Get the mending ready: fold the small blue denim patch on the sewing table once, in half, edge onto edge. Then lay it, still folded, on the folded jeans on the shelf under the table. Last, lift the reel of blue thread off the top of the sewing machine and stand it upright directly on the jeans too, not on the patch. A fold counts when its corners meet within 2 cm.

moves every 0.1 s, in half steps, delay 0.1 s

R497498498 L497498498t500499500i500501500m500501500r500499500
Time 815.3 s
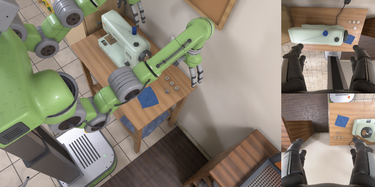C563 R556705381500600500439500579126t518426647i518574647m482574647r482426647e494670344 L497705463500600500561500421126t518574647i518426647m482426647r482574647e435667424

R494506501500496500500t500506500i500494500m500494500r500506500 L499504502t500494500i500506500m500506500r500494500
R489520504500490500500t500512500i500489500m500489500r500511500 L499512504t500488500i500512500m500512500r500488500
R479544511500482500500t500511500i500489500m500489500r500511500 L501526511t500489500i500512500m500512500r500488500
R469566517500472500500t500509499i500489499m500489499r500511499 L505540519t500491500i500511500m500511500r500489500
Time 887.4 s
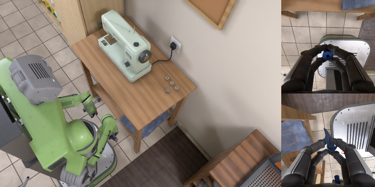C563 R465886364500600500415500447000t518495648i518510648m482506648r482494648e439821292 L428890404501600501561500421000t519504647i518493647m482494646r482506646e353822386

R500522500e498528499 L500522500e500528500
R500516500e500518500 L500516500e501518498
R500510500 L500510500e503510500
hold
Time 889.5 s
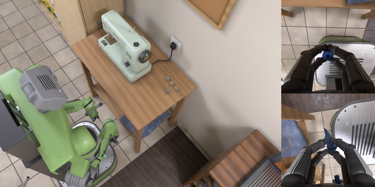C563 R466903364501600501415501447000t518495648i518510648m482506648r482494648e439838292 L428907404501600501561500421000t519504647i518493647m482494646r482506646e353839386

R530520546516500472500
R544526564523500464500
R552528576525500461500
R558526578527500462500
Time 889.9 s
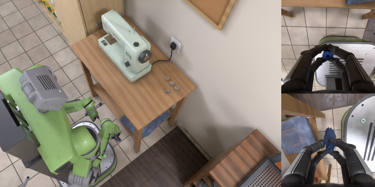C563 R474908376522597513418525449000t518495648i518510648m482506648r482494648e443842294 L428907404501600501561500421000t519504647i518493647m482494646r482506646e353839386

R568520576519500472500
R577512570513500483500
R584506568507500491500
R585504566
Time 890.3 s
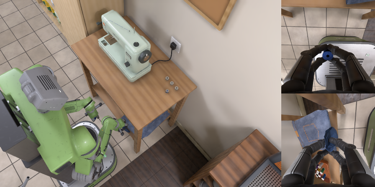C563 R489912392538589524424545453000t518495648i518510648m482506648r482494648e444847306 L428907404501600501561500421000t519504647i518493647m482494646r482506646e353839386

R587502565
R581502558501500498500
R573504549
R563506539
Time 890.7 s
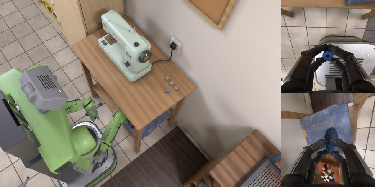C563 R507913405539589525425546453000t518495648i518510648m482506648r482494648e451848322 L428908404501600501561500421000t519504647i518493647m482494646r482506646e353839386

R553504533501500498500
R545504527
R534504519
R523502513
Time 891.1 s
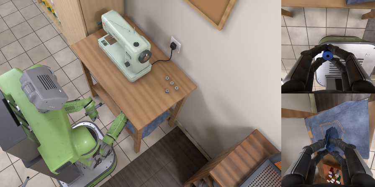C563 R518914412539588525425547453000t518495648i518510648m482506648r482494648e456847331 L428908404501600501561500421000t519504647i518493647m482494646r482506646e353839386

R511500506
hold
hold
hold
R498504499501500498500
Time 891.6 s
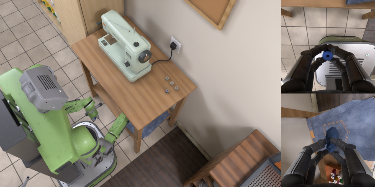C563 R520914413540588525425547454000t518495648i518510648m482506648r482494648e457847332 L428908404501600501561500421000t519504647i518493647m482494646r482506646e353839386

R497510498502500497500
R492516494502500494500
R487520490503500492500
R481524488507500491500
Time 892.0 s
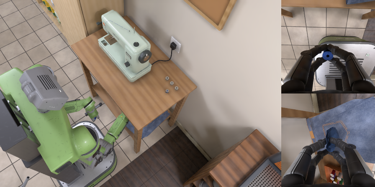C563 R519918412543586526427550454000t518495648i518510648m482506648r482494648e455848330 L428908404500600501561500421000t519504647i518493647m482494646r482506646e353839386

R475524486509500489500
R472522484508500486500
R472524481508500486500
R474526482511500486500
